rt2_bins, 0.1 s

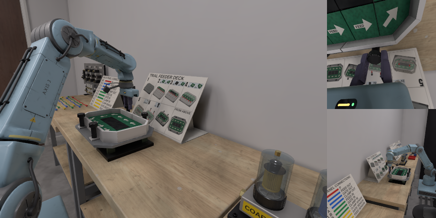R 515 338 117, 0 0 -100, -4 100 0, 26. Base. Camera 124 -380 315, 64 73 -26, 75 -66 2

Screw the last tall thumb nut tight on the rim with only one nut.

0 130 127 128 128 128 83 255 128 128 128
